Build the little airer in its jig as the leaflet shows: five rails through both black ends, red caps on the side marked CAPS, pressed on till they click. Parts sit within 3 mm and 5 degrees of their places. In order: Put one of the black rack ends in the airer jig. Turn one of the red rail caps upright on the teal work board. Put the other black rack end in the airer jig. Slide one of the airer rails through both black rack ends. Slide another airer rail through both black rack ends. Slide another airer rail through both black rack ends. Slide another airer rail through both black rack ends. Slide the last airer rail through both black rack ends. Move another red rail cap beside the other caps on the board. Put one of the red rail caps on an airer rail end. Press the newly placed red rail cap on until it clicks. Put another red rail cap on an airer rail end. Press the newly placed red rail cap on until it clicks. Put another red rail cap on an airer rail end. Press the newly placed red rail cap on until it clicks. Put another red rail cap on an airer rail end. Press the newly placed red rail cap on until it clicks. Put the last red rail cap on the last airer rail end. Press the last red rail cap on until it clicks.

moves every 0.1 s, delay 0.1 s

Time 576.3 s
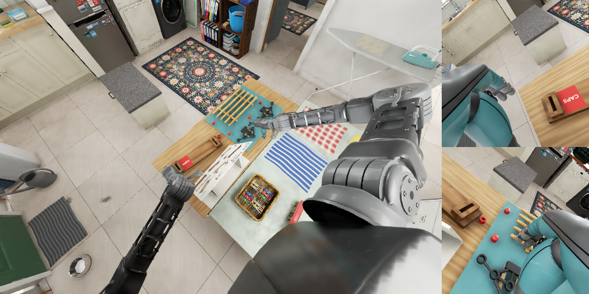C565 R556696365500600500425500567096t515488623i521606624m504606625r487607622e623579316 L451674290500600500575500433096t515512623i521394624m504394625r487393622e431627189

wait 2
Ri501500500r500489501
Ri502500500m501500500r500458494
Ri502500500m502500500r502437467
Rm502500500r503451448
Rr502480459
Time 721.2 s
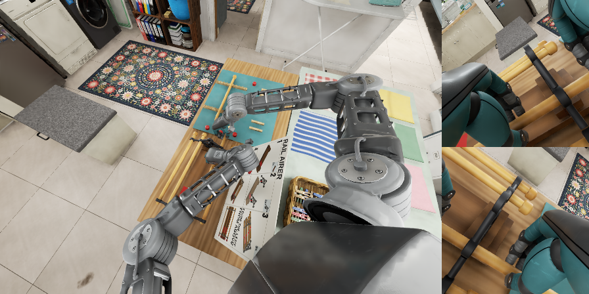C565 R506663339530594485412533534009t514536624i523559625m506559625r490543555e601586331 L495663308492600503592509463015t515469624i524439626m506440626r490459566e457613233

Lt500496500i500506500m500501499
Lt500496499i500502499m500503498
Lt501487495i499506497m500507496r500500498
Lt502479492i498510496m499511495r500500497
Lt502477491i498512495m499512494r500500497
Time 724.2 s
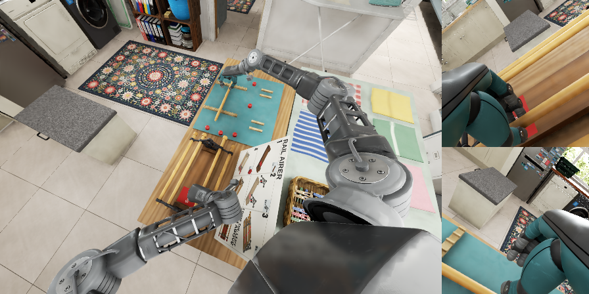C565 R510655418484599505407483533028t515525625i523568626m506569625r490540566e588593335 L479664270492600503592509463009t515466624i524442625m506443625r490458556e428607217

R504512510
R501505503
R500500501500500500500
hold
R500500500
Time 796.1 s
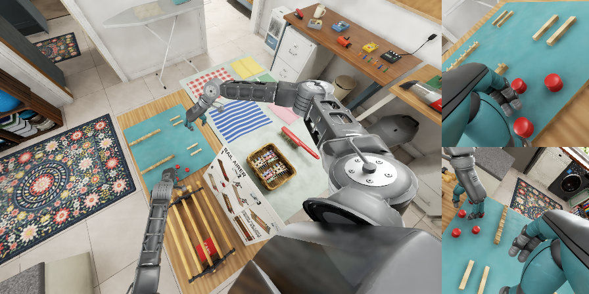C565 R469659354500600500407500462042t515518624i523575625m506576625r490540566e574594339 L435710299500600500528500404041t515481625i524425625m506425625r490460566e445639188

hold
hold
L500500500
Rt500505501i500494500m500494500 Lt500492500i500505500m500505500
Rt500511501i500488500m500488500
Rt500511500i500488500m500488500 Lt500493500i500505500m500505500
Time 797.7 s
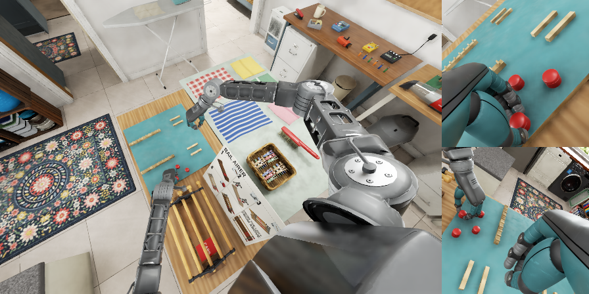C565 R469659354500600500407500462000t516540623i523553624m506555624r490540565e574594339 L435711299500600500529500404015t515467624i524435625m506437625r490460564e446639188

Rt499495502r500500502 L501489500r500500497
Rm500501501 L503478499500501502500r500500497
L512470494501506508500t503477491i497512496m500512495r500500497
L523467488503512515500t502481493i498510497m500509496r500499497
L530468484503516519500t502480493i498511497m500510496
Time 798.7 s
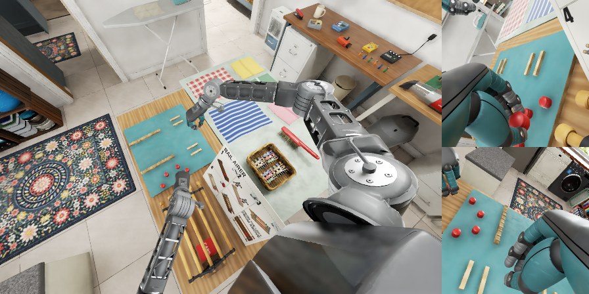C565 R469659354500600500407500462005t515537624i523557625m506557625r490540566e574594339 L452686290459590514492512401014t515466624i524436625m506438625r490458556e443640172

L534484468503517521500
R499501499 L534489462503516521500
R494505491498500499500 L532495455503516521500e498493464
R487510481496501498500 L531500449503516520500e497489460
R477517469494501497500 L530503445503515519500e499488459
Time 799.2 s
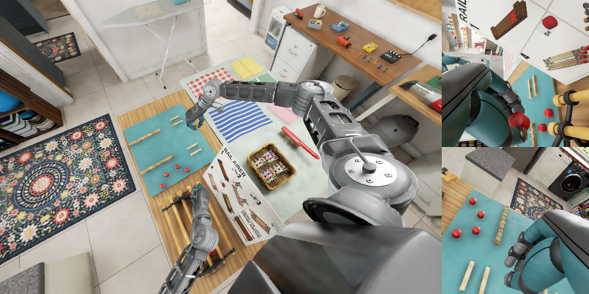C565 R468660353501600499407500462005t515537624i523557625m506557625r490540566e573595339 L470677272435567536457507410014t515466624i524436625m506438625r490456555e442638156

R472523460493501497500 L531505445503514519500e501487461
R469525455492501497500 L530505445503514519500e502486464
R469525455492501496500 L530505445503514519500e501485467
R468526455492501496500 L530504445503515519500e500485472
R468526456492502496500 L529504446503515518500e500485476
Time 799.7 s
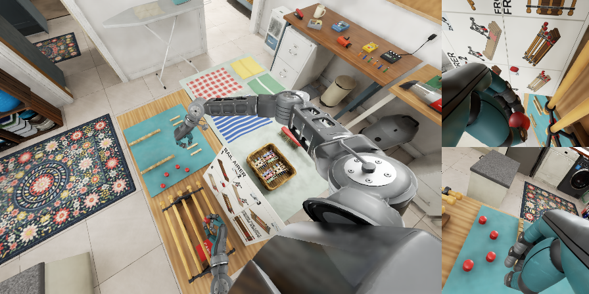C565 R454672331507599485407501464005t515537624i523557625m506557625r490540566e558603336 L486678242429539559434492425014t515466624i524436625m506438625r490456555e442631135

R467526456491502496500 L528505447503514518500e501486479
R466525457491501497500 L528505446503514519500e502487482
R467525457492501497500 L527505444503514519500e501488484
R468526457492501496500 L522507443503514518500
R467525456492502496500 L508513445502512514500
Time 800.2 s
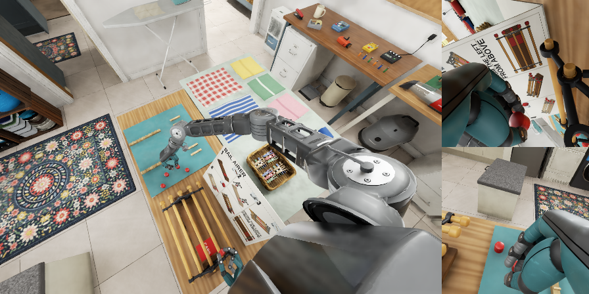C565 R436686307514594469406502466005t515537624i523557625m506557625r490540566e536613325 L503680213439512578423470444014t515466624i524436625m506438625r490456555e443623124

R468524455493502497500 L491520449502508511500
R475526454494501498500 L476526457501504506500
R484527455496501498500 L466530464501502502500
R492522463 L460532467
R498517472 L459531468
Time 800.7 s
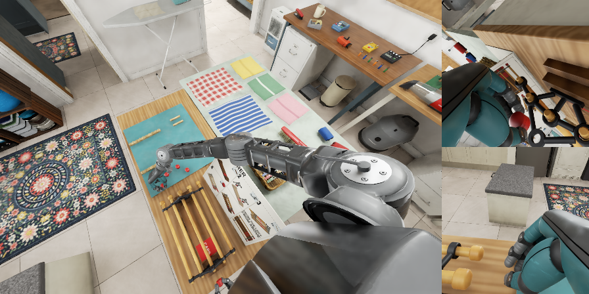C565 R422700281519588456405504468005t515537624i523557625m506557625r490540566e516620304 L497690187450500586422458454014t515466624i524435625m506438625r490456555e439616120

R503510482 L463529471
R505504488e506503504 L468526476
R505500493 L476517492499499500500
R504499494 L484508507
R503500496 L491503509
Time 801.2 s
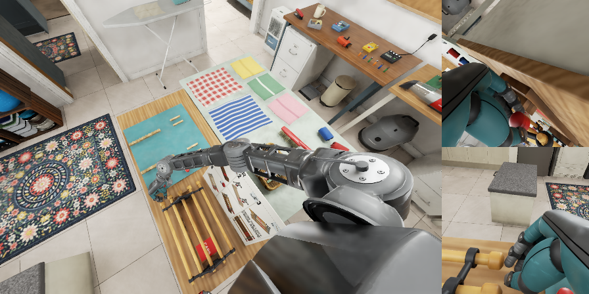C565 R423705271519588457405504468005t515537624i523557625m506557625r490540566e516622301 L478704174450500586422458454014t515466624i524435625m506438625r490456555e437615120

R501500498
hold
hold
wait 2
R499500500
hold
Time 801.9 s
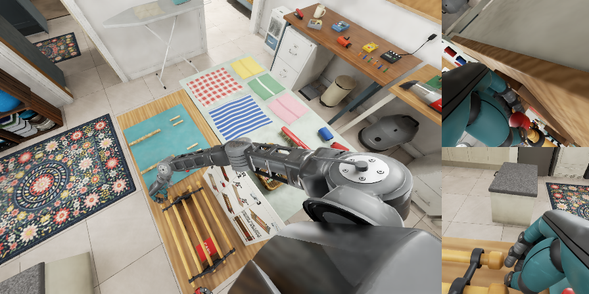C565 R424705270518588457405504468005t515537624i523557625m506557625r490540566e517623301 L476705176449500586422458454014t515466624i524435625m506438625r490456555e436615121

R499499500
hold
hold
hold
L496498501501500501500
L492497502502500501500
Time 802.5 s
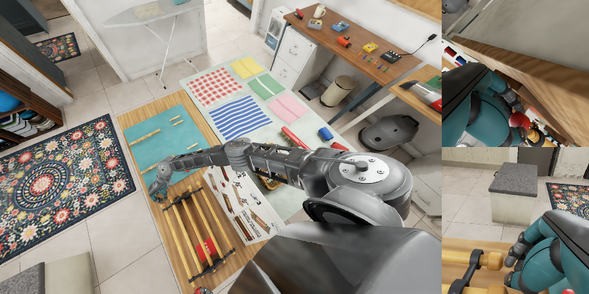C565 R423704270518588457405504468005t515537624i523557625m506557625r490540566e517623301 L476705176449500586422458454014t515466624i524435625m506438625r490456555e436615121

L492498503502500501500
L495499502
L498500502
L498500503
L498500504
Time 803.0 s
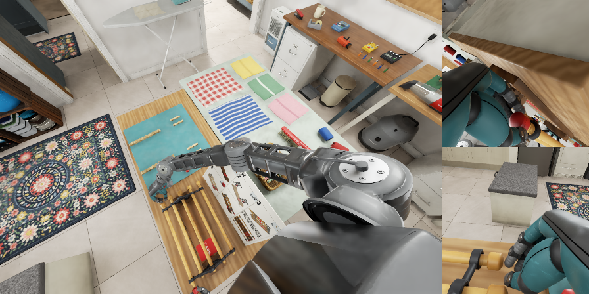C565 R423704270518588457405504468005t515537624i523557625m506557625r490540566e517623301 L473704177449498586422458453014t515466624i524435625m506438625r490456555e435614121

L498500503
L498500502
L497501503
L496501505t503474489i498515495
L496500507
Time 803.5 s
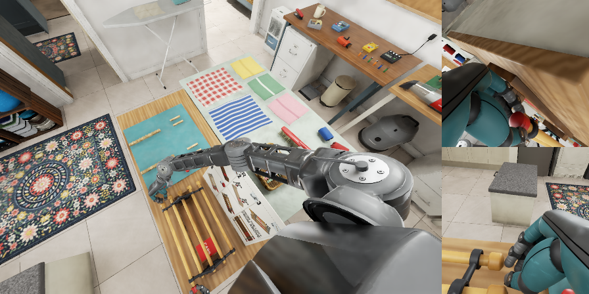C565 R423704270518588457405504468005t515537624i523557625m506557625r490540566e517623301 L472704179449498586422458453014t515466624i524436625m506438625r490456555e435614121

Ri501500500 L496499506
hold
R501501497499499500500
hold
hold
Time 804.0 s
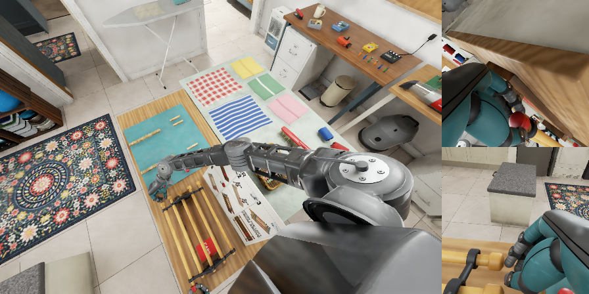C565 R423704271518588457405504468005t515537624i523557625m506557625r490540566e517623301 L472704180449498586422458453014t515466624i525436625m506438625r490456555e434614121

Ri501500501
hold
L499500503
L500500502
R502501496i501500500 L500500502
L500500503
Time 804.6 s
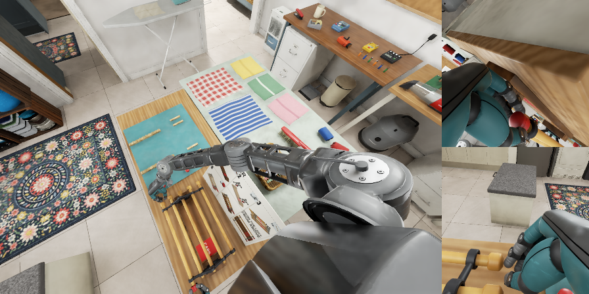C565 R423704271518588456405504468005t515537624i524556626m506557625r490540566e517623301 L472704180449498586422458453014t515466624i525436625m506438625r490456555e435614121

L500500504
L499500505
Ri501501499 L498500505
L497500505
L497500505
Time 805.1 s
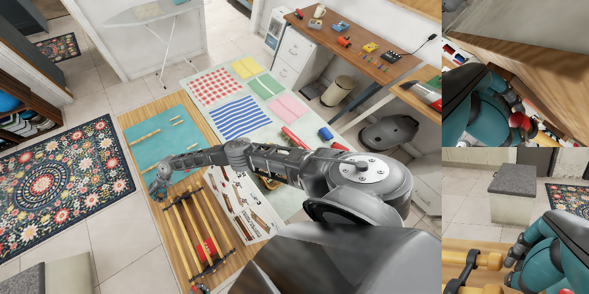C565 R423704271518588456405504468005t515537624i524556625m506557625r490540566e517623301 L472704180449498586422458453014t515466624i525436625m506438625r490456555e435614121

L497499505
Lt505473489i496515495
L497500505
Ri500500501
hold
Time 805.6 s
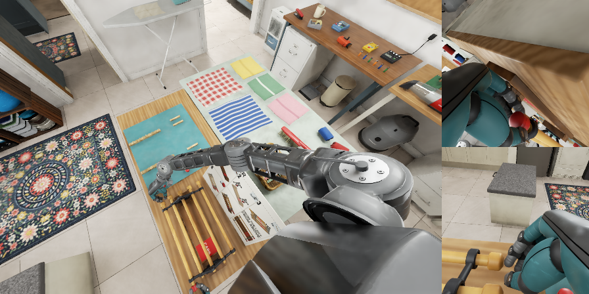C565 R423704271518588456405504469005t515537624i524557625m506557625r490540566e517623301 L472704180450498586422458454014t516466624i524436625m506438625r490456555e435614121

hold
L499499502
L501499500
L502500498t502473489m500511495
L502500497
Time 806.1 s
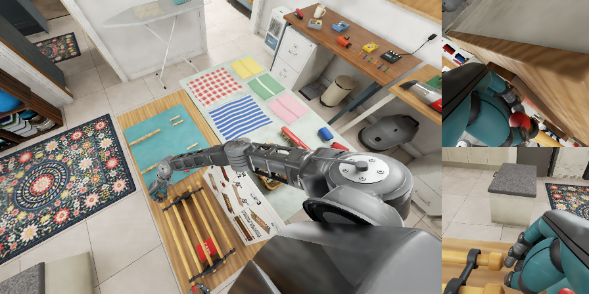C565 R423704271518588456405504468005t515537624i524557625m506557625r490540566e517623301 L472704180449498586422458453014t516466624i524436625m506439625r490456555e435614121

L501500498
Lt502478491i498514495m500510496
L500500499
hold
hold
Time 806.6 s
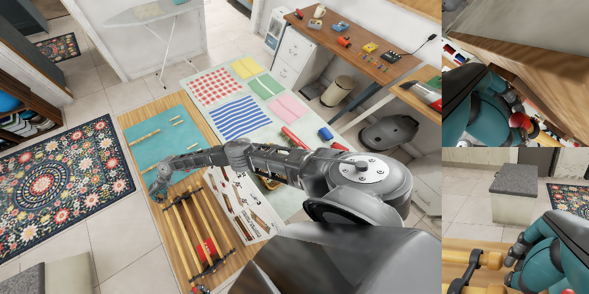C565 R423705270518588456405504468005t515537624i524557626m506557625r490540566e517623301 L473704179449498586422458453014t515466624i524436625m506438625r490456555e435614121

Lt502481494i498511497m500508497
hold
L499501501
L499502502i497512496
hold
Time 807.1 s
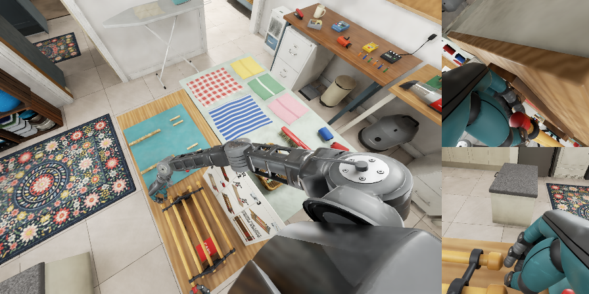C565 R423705270518588456405504468005t515537624i524557626m506557625r490540566e517623301 L473704179449498586422458453015t515466624i524436625m507438625r490456555e435614121

L500500502e498502504
L500499502
Lt502480493
L499499501t503478492i498513496m499509496
hold
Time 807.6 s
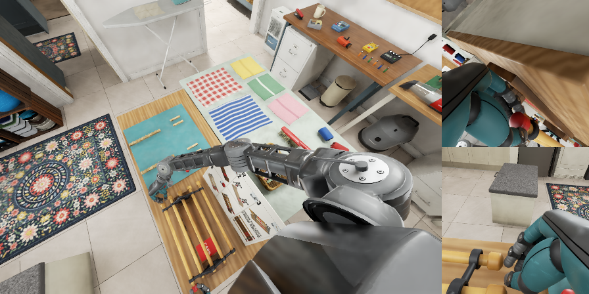C565 R423705270518588456405504468005t515537624i524557626m506557625r490540566e517623301 L473704180449498586422458453015t515467624i524436625m507438625r490456555e435615122

L499499500
L499500500t502481493i498512496m500508497
L498501500
hold
L500501501
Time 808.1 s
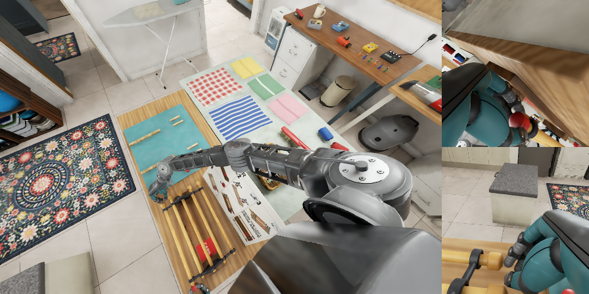C565 R423705270518588456405504468005t515537624i524557626m506557625r490540566e517623301 L472704180449498586422458453015t515466624i524436625m506438625r490456555e434614122

L500501502
L499500503
L499500502
hold
hold
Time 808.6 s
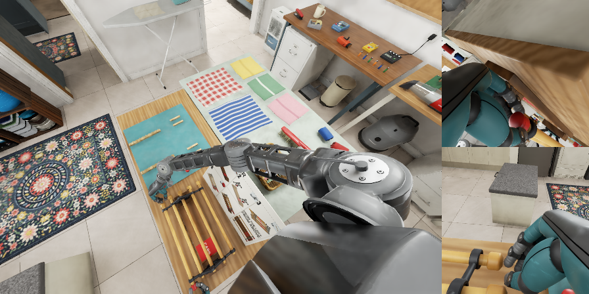C565 R423705270518588456405504468005t515537624i524557626m506557625r490540566e517623301 L472705181449497586423458453015t515466624i524436625m506438625r490456555e434615122

Lt502486495i498509497m500506497
Lt501495499i499503499m500502499
Lt500501500i500499500m500499500
Lt500503500i500497500m500497500
Lt500504500i500495500m500495500
Lt500511500i500490500m500490500r500502504
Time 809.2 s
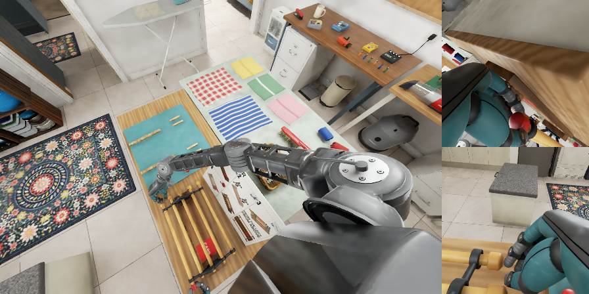C565 R423705270518588456405504468005t515537624i524557626m506557625r490540566e517623301 L472705181449498586422458453019t514469625i524434625m506437625r490456555e434615122

Lt501509500i500493500m501492500r500503506
Lt501505500i500499500m501496500r500502507
Lr500501506
L502500497m500501500
L504500493i500501500r500500503
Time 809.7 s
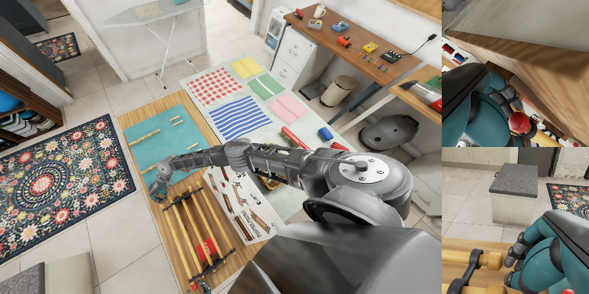C565 R423705270518588456405504468005t515537624i524557626m506557625r490540566e517623301 L472705181449498586422458453036t515478625i524427625m506428625r490459563e434615122

L507500488
L508500486
L506500490
hold
hold
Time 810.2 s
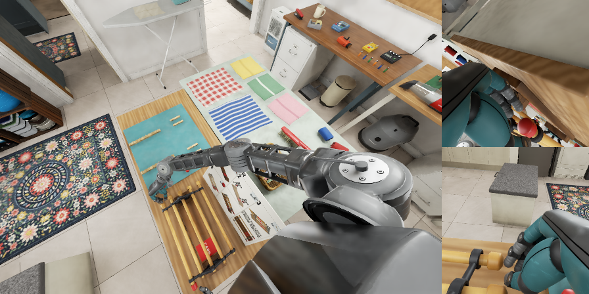C565 R423705270518588456405504468005t515537624i524557626m506557625r490540566e517623301 L475705175449498586422458453035t515478625i524428625m506428625r490459566e436615121

L500500500
L500499499t500493500i500505500m500505500
L502495496t500487500i500511500m500512500
L503491494t500488500i500511500m500512500
L501493496t500499499i500504500m500502500
L498498502500500499500t501492498i499504499m500503499r500500499
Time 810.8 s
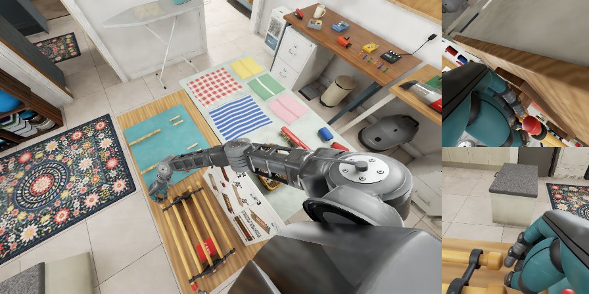C565 R423705270518588456405504468005t515537624i524557626m506557625r490540566e517623301 L476703174449498586423458453014t515467625i524438625m506439625r490459566e436614120

L496500506t500497500i500504500m500504500r500501500
L496500507t500492498i499504499m500505499r500500499
L496500507t501484494i499509497m499509496r500500497
L496500507t500498500i500501500m500501500r499500500
L496501507t501495498i500503499m500503499r500500499
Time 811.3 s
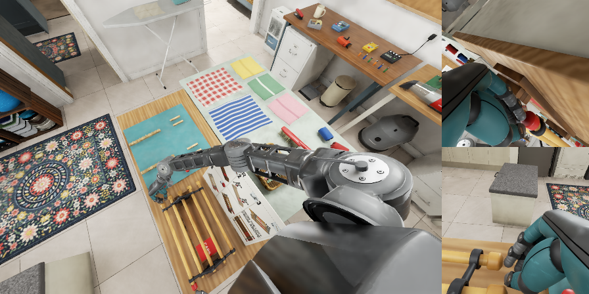C565 R423705270518588456405504468005t515537624i524557626m506557625r490540566e517623301 L474702176449498586422458453000t516457622i523445624m506445623r490460565e435613121

L496501507t499507503i501498502m500497502r500500502
L496500507t500500501i500499501m500501500r500500501
L496499506t501493498i500501500m500503499r500499498
Lt500504501i501495502m500498501r500500501
Li501494502
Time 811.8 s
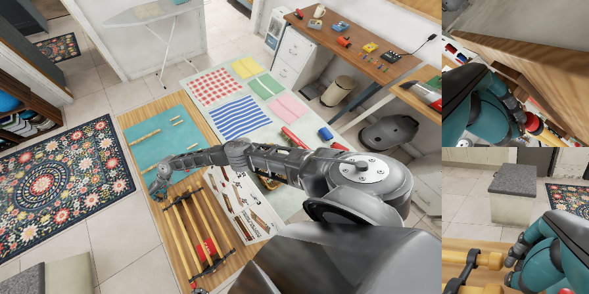C565 R423704271518588457405504468005t515537624i523556625m506557625r490540566e517623301 L473702178449499586422458454000t515458623i523448623m506446624r490459565e434613121

L496500504i502493503
Li502492503
Li502492503
Li502492503
Li502491503
R502501495i501501500 L497500506
